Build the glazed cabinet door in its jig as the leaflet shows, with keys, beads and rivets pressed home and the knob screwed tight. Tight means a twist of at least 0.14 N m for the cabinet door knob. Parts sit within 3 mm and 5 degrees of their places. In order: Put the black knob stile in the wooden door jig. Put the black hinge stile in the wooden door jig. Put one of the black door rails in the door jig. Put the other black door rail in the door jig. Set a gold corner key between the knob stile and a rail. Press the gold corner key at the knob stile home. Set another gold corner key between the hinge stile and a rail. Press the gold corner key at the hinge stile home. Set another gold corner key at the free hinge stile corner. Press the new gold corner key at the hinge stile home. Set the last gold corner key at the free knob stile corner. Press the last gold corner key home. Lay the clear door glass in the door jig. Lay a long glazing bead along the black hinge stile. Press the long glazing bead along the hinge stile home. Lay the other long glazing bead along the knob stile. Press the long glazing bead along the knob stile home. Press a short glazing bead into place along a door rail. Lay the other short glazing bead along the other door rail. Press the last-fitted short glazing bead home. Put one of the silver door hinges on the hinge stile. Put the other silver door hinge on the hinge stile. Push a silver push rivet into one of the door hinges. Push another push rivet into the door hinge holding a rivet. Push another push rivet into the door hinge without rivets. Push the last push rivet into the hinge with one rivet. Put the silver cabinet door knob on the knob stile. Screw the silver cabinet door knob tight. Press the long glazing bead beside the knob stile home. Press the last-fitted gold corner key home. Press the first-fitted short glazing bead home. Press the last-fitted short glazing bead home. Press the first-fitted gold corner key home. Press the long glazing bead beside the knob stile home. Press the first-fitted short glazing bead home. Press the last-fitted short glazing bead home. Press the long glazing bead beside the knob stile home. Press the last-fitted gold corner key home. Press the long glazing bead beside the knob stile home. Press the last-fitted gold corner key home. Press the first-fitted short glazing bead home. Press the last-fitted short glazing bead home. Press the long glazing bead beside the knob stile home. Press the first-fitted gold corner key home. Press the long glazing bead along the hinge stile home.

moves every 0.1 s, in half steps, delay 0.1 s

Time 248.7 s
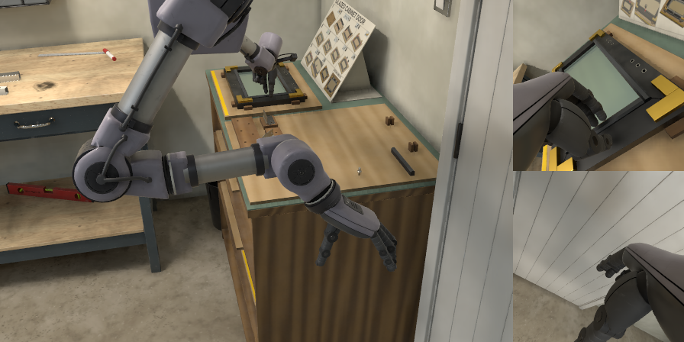C530 R536666459499600490600502505096t515488623i526605624m505606625r484606622l460602603e431616462 L504695725501600500517500401020t515471624i522436625m505436625r489460566l473462560e455596662

L501508494
L502508499
L500508500
L499508498
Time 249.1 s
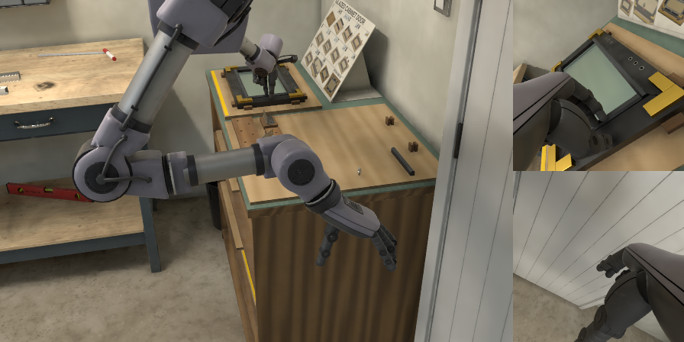C530 R536666459499600490600502505096t515488623i526605624m505606625r484606622l460602603e431616462 L504696725500600500517500401020t515471624i522436625m505436625r489460566l473462560e455597661

hold
Li500498501m500498501
hold
L499502496t500502500i500495501m500495501
L499482496i501494501m500494501
L502460493t499500500i500496501m500497501
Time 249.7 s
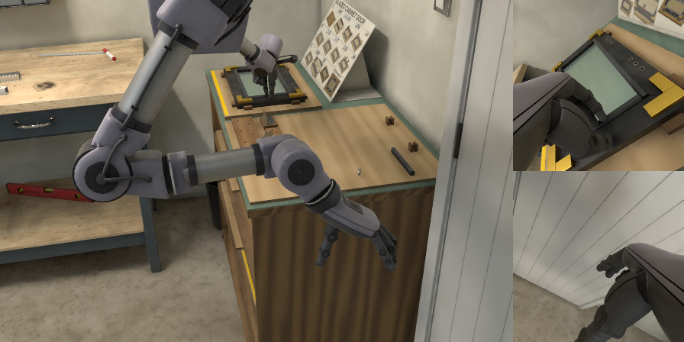C530 R536666460499600490600502505096t515488623i526605624m505606625r484606622l460602603e431616462 L504696724500600500517500401020t515471624i522436625m505436625r489460566l473462560e455597661

L524452475500510500500t500499500i500501500m500501500
L545460447500522500500m500503500
L562476422498532501500i500502499
L569486414498534501500
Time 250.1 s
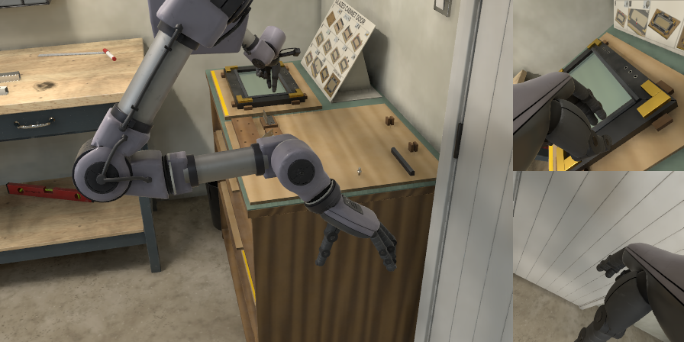C530 R536666460499600490600502505096t515488623i526605624m505606625r484606622l460602603e431616462 L508688719501600501510501401023t515471624i522434626m505434626r489460566l473462560e453586668

L573490411500536500500i500501500
L571492410499536498500
L569494412499536498500
L572494412500536500500
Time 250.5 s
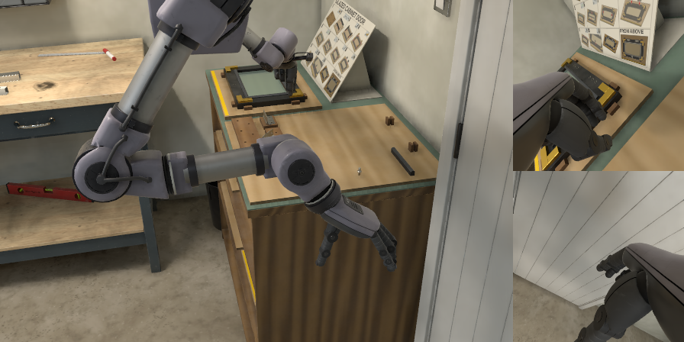C530 R536666459499600490600502505096t515488623i526605624m505606625r484606622l460602603e431616462 L521685703500600501488501401022t515471624i522435625m505435626r489460566l473462560e452590665

L572496412500534500500
L573496411499536498500
L572500412499536498500
L572502412500536500500
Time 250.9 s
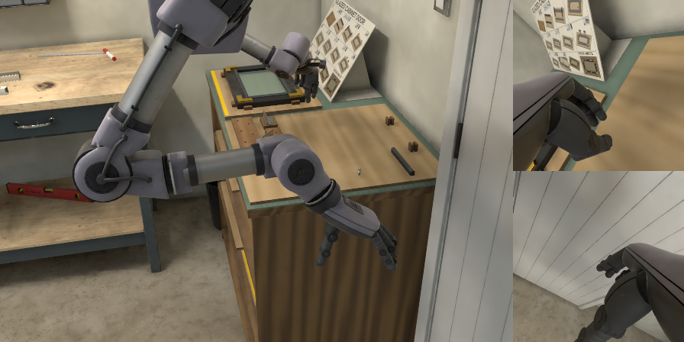C530 R536666459499599490600502505096t515488623i526605624m505606625r484606622l460602603e431616462 L537684683500600500461501408021t515471624i522435625m505435626r489460566l473462560e451603655

L573502411500536500500
L572504412500536500500
L570506413500534500500
L570508413500534500500
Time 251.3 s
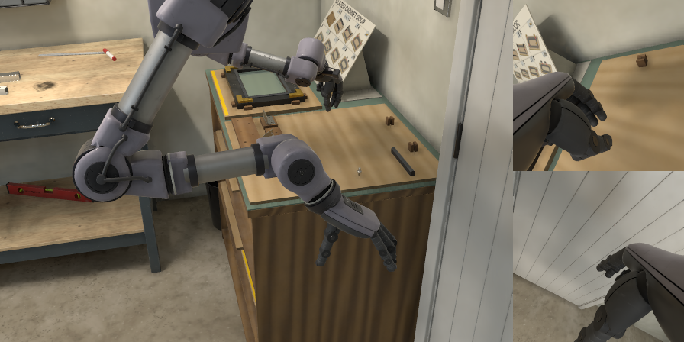C530 R536666459499599490600502505096t515488623i526605624m505606625r484606622l460602603e431616462 L552684665500600501439501421021t515471624i522435625m505435626r489460566l473462560e456619639

L570510413499536498500
L570512413499536498500
L569512414500534500500
L572514412500536500500
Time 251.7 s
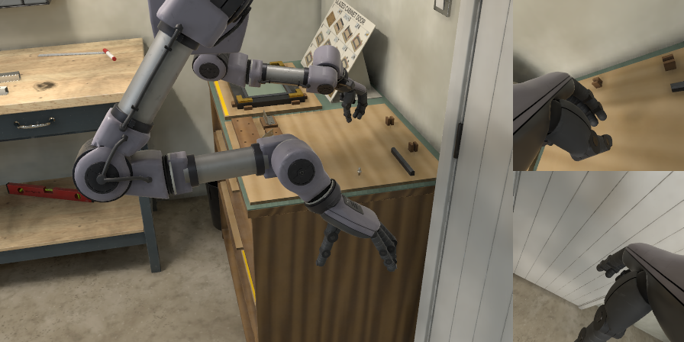C530 R536666459499599490600502505096t515488623i526605624m505606625r484606622l460602603e431616462 L566686648500600500422501438021t515471624i522435625m505435626r489460566l473462560e466630623

L572514412500536500500
L569516414500536500500
L569516414497534500500
L567518416497534500500
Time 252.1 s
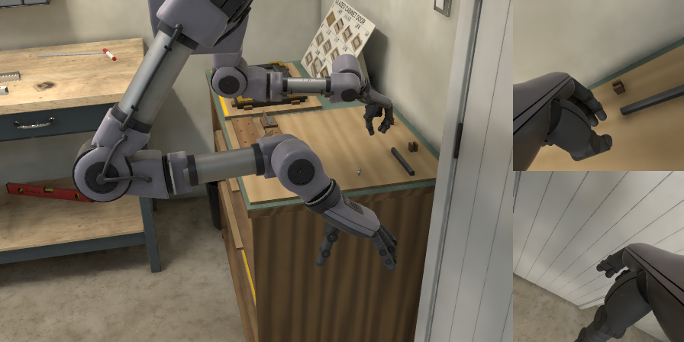C530 R536666459499599490600502505096t515488623i526605624m505606625r484606622l460602603e431616462 L581689630500600501408500460021t515471624i522435625m505435626r489460566l473462560e478635607

L559520429500530500500
L547524443500524500500
L527528465
L511528484499506498500
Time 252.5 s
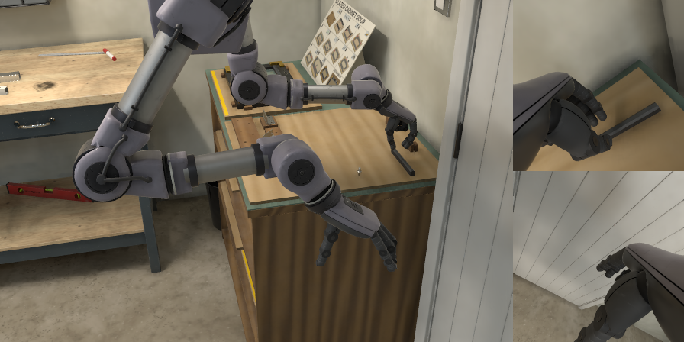C530 R536666459499599490600502505096t515488623i526605624m505606625r484606622l460602603e431616462 L594693615500600500402500480021t515471624i522435625m505435626r489460566l473462560e490635597

L500518497
hold
hold
hold
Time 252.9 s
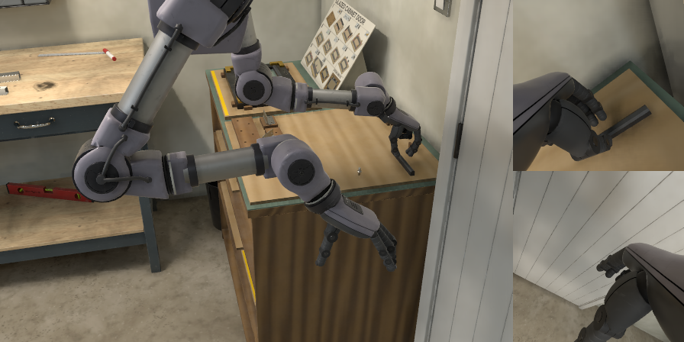C530 R536666459499600490600502505096t515488623i526605624m505606625r484606622l460602603e431616462 L595697612501600500401501483021t515471624i522435625m505435626r489460566l473462560e492635596

hold
hold
L500500503
hold
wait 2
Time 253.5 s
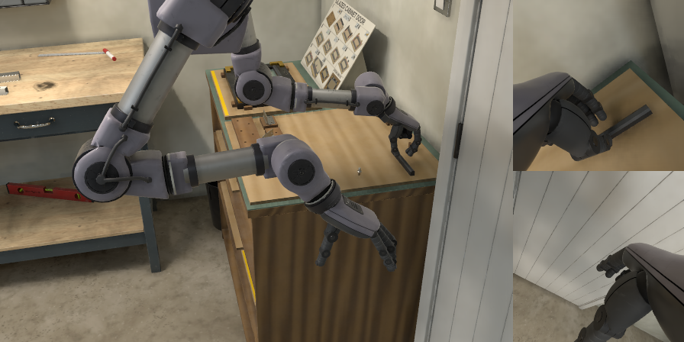C530 R536666459499600490600502505096t515488623i526605624m505606625r484606622l460602603e431616462 L595697613501600500402501483021t515471624i522435625m505435626r489460566l473462560e492635596

L502514499
L502528499501500502500t500499500i500502500m500503499
L502530499t500495500i500505500m500506499
L500522500i500505500
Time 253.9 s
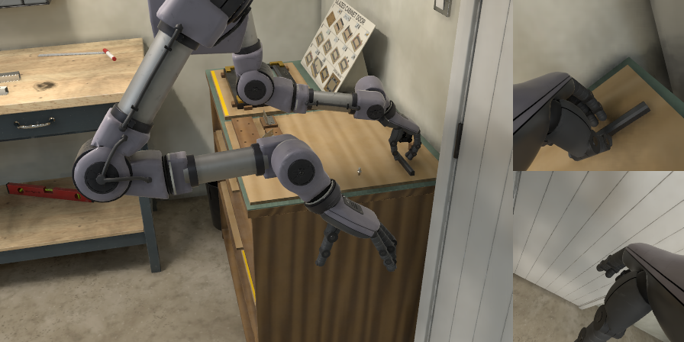C530 R536666459499600490600502505096t515488623i526605624m505606625r484606622l460602603e431616462 L595701613500600500402500483019t515471624i522436625m505437625r489460566l473462560e493635596

L500512500t500495500i499505500m500505500
Lt500496500i499505500m500504500
Lt499500500i499506500m500499500
Lt500498499i500502499m500501499
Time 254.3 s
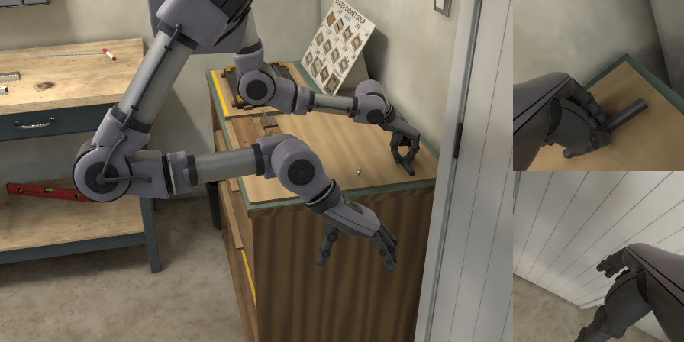C530 R536666459499600490600502505096t515488623i526605624m505606625r484606622l460602603e431616462 L595703613500600500402500483010t515467625i521442626m505442625r489460566l473462560e494635596

Lt501490497i500504498m500504498r500500499l500500499
Lt502481494i499507497m500508497r500500497l500500497
Lt503477492i499510496m500510496
Lt503479492i499511496r500500497l500500498
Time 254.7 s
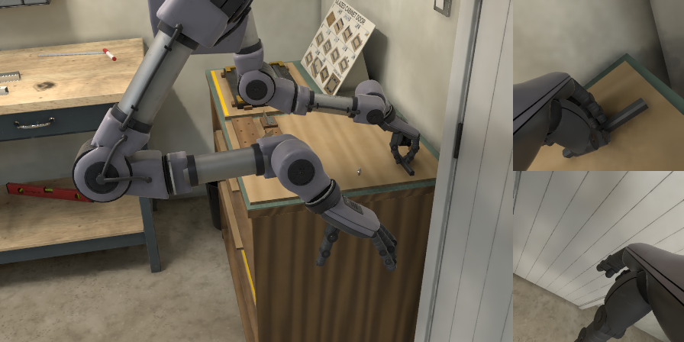C530 R536666459499600490600502505096t515488623i526605624m505606625r484606622l460602603e431616462 L595703613500600500402500483007t515465624i521443625m505442625r489460564l473462558e494635596

L500498500r500500497l500500498
L500484500l500500498
L500468500m500510495r500500497l500500498
L501458502
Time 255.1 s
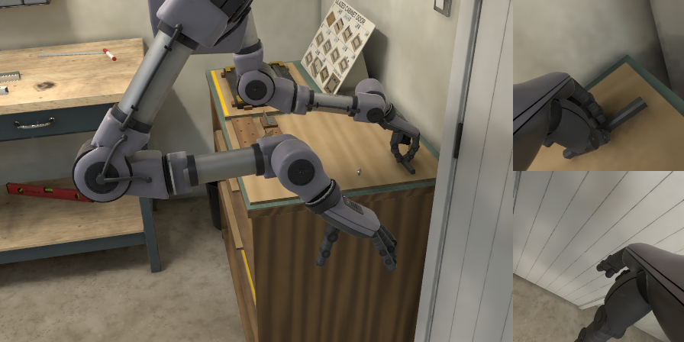C530 R536666459499600490600502505096t515488623i526605624m505606625r484606622l460602603e431616462 L595701613500600500402500483007t515464624i521442626m505443625r489460560l473462555e494635596

L501458502i499512495r500499497l500499498
L500468500
L500478500
L499490498r500499499l500499498
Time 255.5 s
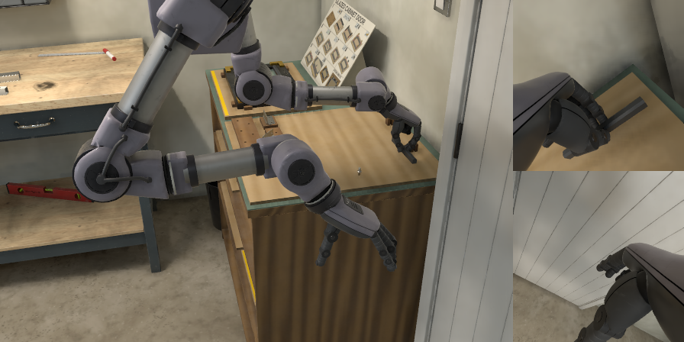C530 R536666459499600490600502505096t515488623i526605624m505606625r484606622l460602603e431616462 L595694613500600500402500483007t515464624i521443625m505443625r488459557l473461553e492635596

hold
L500500500
hold
B500501500
B499507500
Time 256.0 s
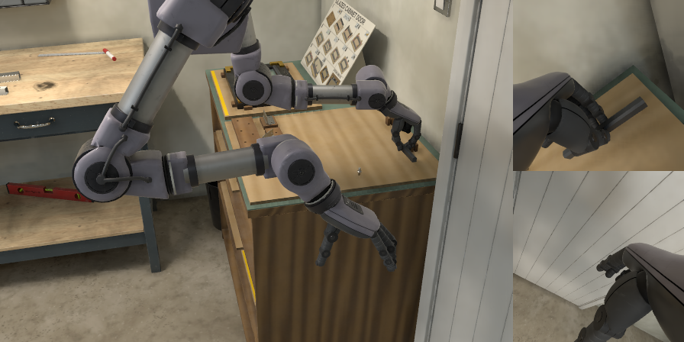C530 R536666459499600490600502505096t515488623i526605624m505606625r484606622l460602603e431616462 L595693613500600500402500483007t515464624i521443625m505443625r488458556l472460551e492635596

B497519500
B494533501
B492546501
B490555501
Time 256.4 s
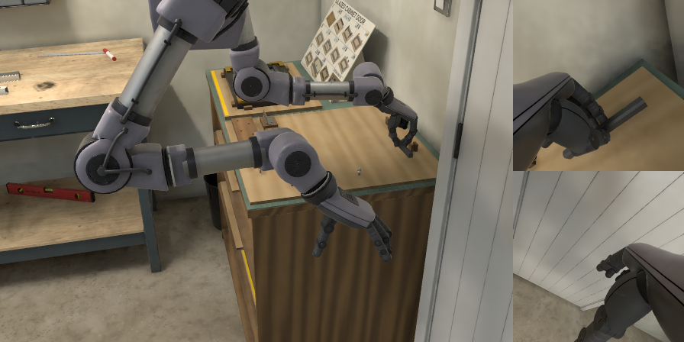C530 R534666468499600490600502505096t515488623i526605624m505606625r484606622l460602603e430616468 L594693622500600500402500482007t515464624i521443625m505443625r488458556l472460551e491635603

B489562501
B489564501
B489563501
B489561501
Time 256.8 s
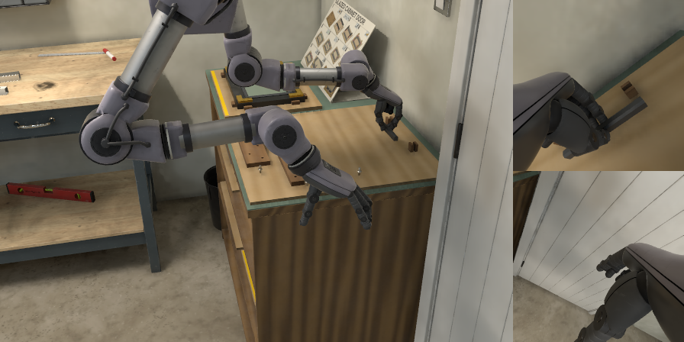C530 R530666494499600490600502505096t515488623i526605624m505606625r484606622l460602603e426616493 L589693647500600500402500482007t515464624i521443625m505443625r488458556l472460551e486635627

B490553501
B492543501
B495530501
B497516500
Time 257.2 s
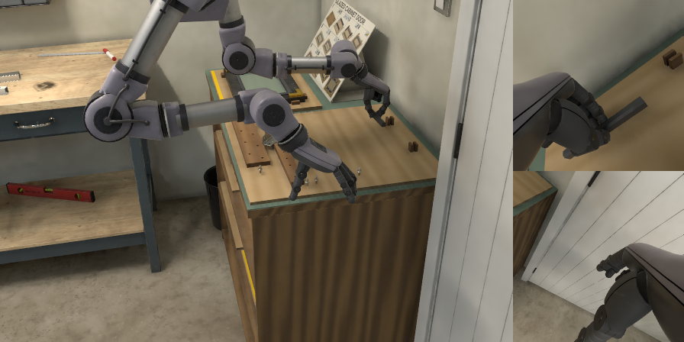C530 R526666515499600490600502505096t515488623i526605624m505606625r484606622l460602603e422616515 L585693669500600500402500482007t515464624i521443625m505443625r488458556l472460551e482635650

hold
hold
hold
hold
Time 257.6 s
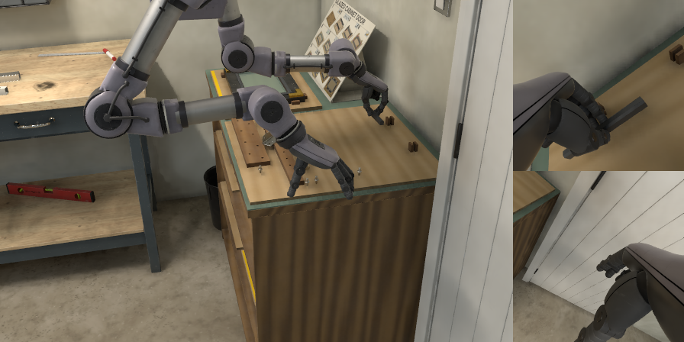C530 R526666517499600490600502505096t515488623i526605624m505606625r484606622l460602603e421616519 L584693671500600500402500482007t515464624i521443625m505443625r488458556l472460551e481635654

hold
hold
hold
L484496522500490500500
L466492545500480500500
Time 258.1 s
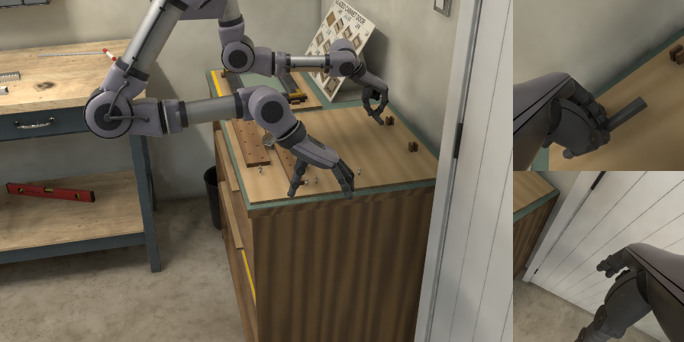C530 R526666517499600490600502505096t515488623i526605624m505606625r484606622l460602603e421616519 L584693671500600500402500482007t515464624i521443625m505443625r488458556l472460551e481635653

L448488568500472500500
L439484579500466500500
L433484588500462500500
L432484589501460502500
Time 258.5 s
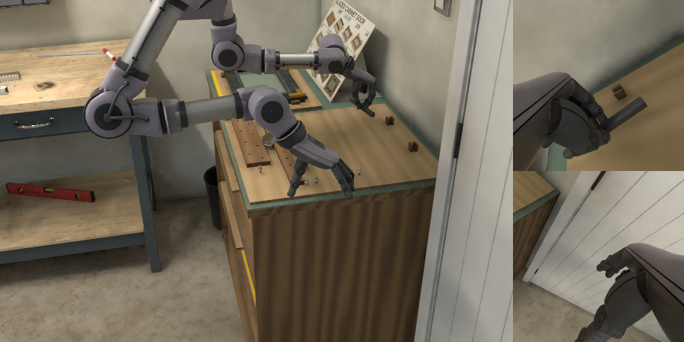C530 R526666517499600490600502505096t515488623i526605624m505606625r484606622l460602603e421616519 L575690683500600500407500465007t515464624i521443625m505443625r488458556l472460551e472635661

L432486589501460502500
L434486586500462500500
L433488588500462500500
L433488588500462500500
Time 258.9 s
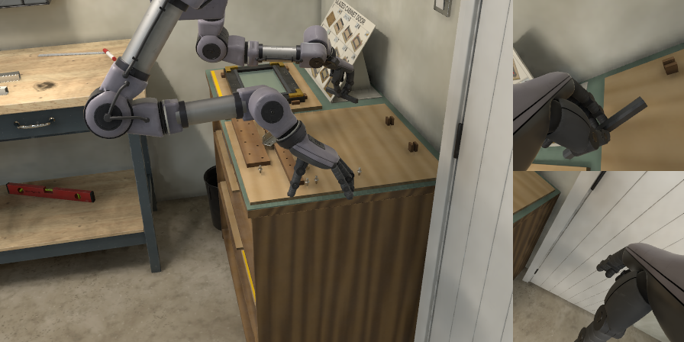C530 R526666517499600490600502505096t515488623i526605624m505606625r484606622l460602603e421616519 L561687701500600500420500440007t515464624i521443625m505443625r488458556l472460551e460632675

L433490588501460502500
L432490589501460502500
L432494589501460502500
L433494588500462500500
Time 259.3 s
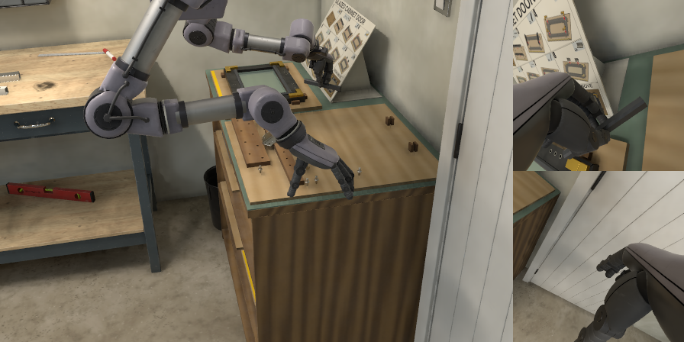C530 R526666517499600490600502505096t515488623i526605624m505606625r484606622l460602603e421616519 L547685719500600500439500420007t515464624i521443625m505443625r488458556l472460551e451624690

L434496586500462500500
L433498588501460502500
L433500588501460502500
L433500588500462500500
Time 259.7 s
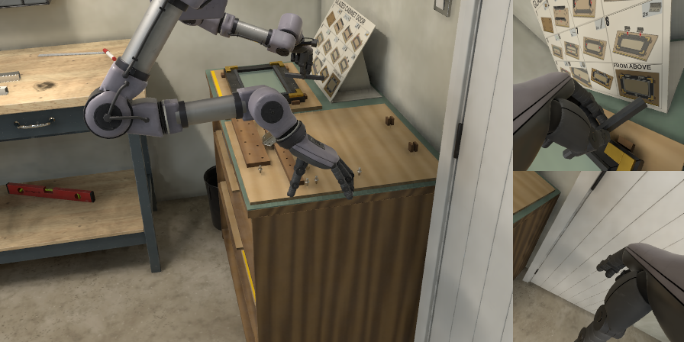C530 R526666517499600490600502505096t515488623i526605624m505606625r484606622l460602603e421616519 L533684737500600500464500407007t515464624i521443625m505443625r488458556l472460551e445612706

L433502588500462500500
L432504590501460502500
L433504588501460502500
L432506589501462502500i499511496m500511495r500499499
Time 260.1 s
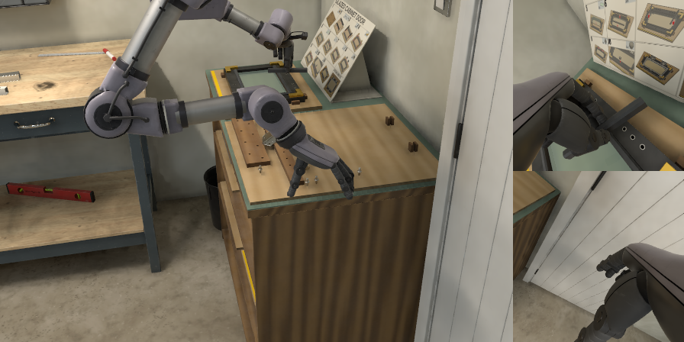C530 R526666517499600490600502505096t515488623i526605624m505606625r484606622l460602603e421616519 L519685755500600499491499400007t515464624i521443625m505443625r488458556l472460551e444600717

L434506586501462502500
L434508586501462502500
L434508586500462500500
L435510587500462500500
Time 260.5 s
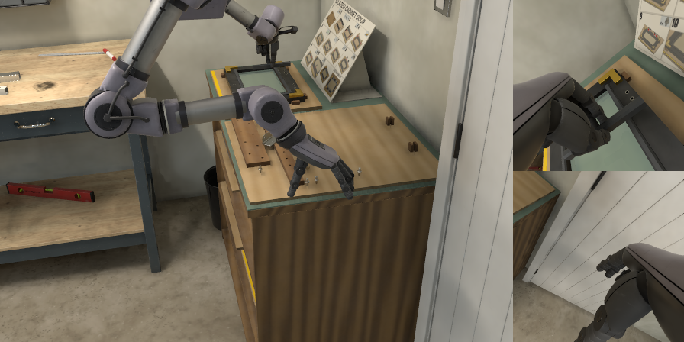C530 R526666517499600490600502505096t515488623i526605624m505606625r484606622l460602603e421616519 L505686773499600500518500402007t515464624i521443625m505443625r488457555l472460551e446592723

L444516573501468502500
L455524557501474502500
L474530532501484502500
L489530513
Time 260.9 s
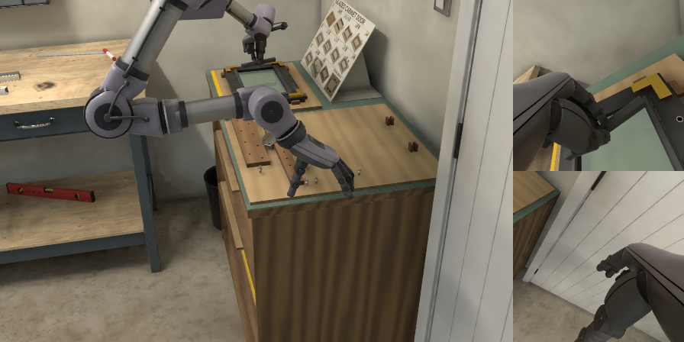C530 R526666517499600490600502505096t515488623i526605624m505606625r484606622l460602603e421616519 L494690789500600499540499409007t515464624i521443625m505443625r488457555l472460551e450595722

L500520500
hold
L500500500
hold
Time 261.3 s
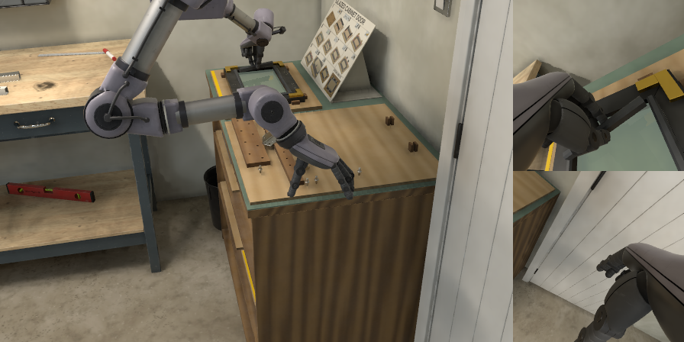C530 R526666517499600490600502505096t515488623i526605624m505606625r484606622l460602603e421616519 L492694790499600499543500410007t515464624i521443625m505443625r488457555l472460551e453601719

hold
hold
L502500499
L500500497
hold
